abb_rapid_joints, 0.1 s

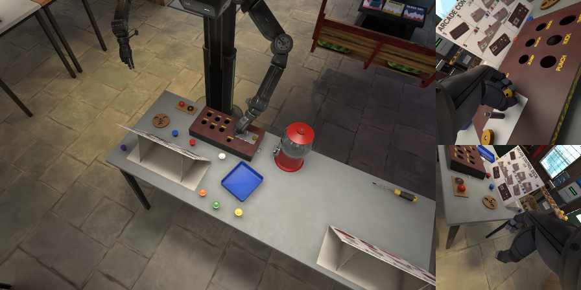R joints -13 63 -12 115 66 -45 -18, 396 -299 1012, 0 0 -100, 76 65 0, 50, tips 13 8 104, 20 71 106, 5 71 105, -8 34 56, -18 33 50. L joints 14 60 -49 70 109 -22 -58, 437 415 875, 0 0 -100, -88 48 0, 13, tips 19 -27 104, 20 -50 104, 5 -55 105, -8 -34 48, -18 -35 44. Torso joints 940. Base. Camera 1252 721 2090, -47 -25 -84, -48 88 0
T_ROB_R: MoveAbsJ [-12.6,63.3,-11.6,115.1,65.9,-44.6,-17.5], vmax, fine, tool0;
T_ROB_R: g_MoveTo 49.6;
T_ROB_R: Set_thumb [12.6,8.3,104.1];
T_ROB_R: Set_index [19.9,70.5,105.6];
T_ROB_R: Set_middle [5.2,70.5,105.1];
T_ROB_R: Set_ring [-8.0,34.0,55.6];
T_ROB_R: Set_little [-18.0,32.9,50.0];
T_ROB_L: MoveAbsJ [14.2,59.9,-49.2,70.0,108.6,-22.4,-57.7], vmax, fine, tool0;
T_ROB_L: g_MoveTo 13.2;
T_ROB_L: Set_thumb [18.5,-26.7,103.6];
T_ROB_L: Set_index [20.2,-50.5,104.0];
T_ROB_L: Set_middle [4.9,-54.5,105.4];
T_ROB_L: Set_ring [-7.9,-34.3,48.2];
T_ROB_L: Set_little [-18.0,-34.6,43.8];
Set_torso [940.3];
Set_base [0.0,0.0,0.0];

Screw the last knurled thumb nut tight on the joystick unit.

T_ROB_R: MoveAbsJ [-12.2,63.1,-11.9,115.0,65.7,-44.9,-17.4], vmax, fine, tool0;
T_ROB_R: g_MoveTo 50.3;
T_ROB_R: Set_thumb [12.6,7.4,104.9];
T_ROB_R: Set_index [19.8,70.7,105.6];
T_ROB_R: Set_middle [5.2,70.3,104.9];
T_ROB_R: Set_ring [-8.0,34.0,55.7];
T_ROB_R: Set_little [-17.8,32.9,50.1];
T_ROB_L: MoveAbsJ [19.0,53.2,-42.1,55.3,114.9,-47.1,-90.9], vmax, fine, tool0;
T_ROB_L: g_MoveTo 0.0;
T_ROB_L: Set_thumb [12.5,-32.7,101.6];
T_ROB_L: Set_index [19.3,-46.6,102.7];
T_ROB_L: Set_middle [4.9,-47.5,102.4];
T_ROB_L: Set_ring [-8.0,-34.5,47.9];
T_ROB_L: Set_little [-17.8,-34.6,43.7];
Set_base [0.0,0.2,0.0];
